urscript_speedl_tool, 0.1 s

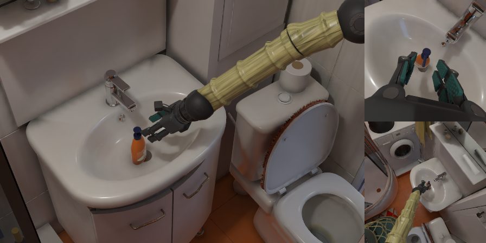R -55 1254 1013, -58 77 25, 38 -1 92, 49. Camera 1317, 2 77 64, 100 -3 0

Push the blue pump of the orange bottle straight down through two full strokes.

speedl(in_tool([0.010, -0.007, -0.005, 0.00, -0.35, 0.10]), a=5)
rq_move(143)
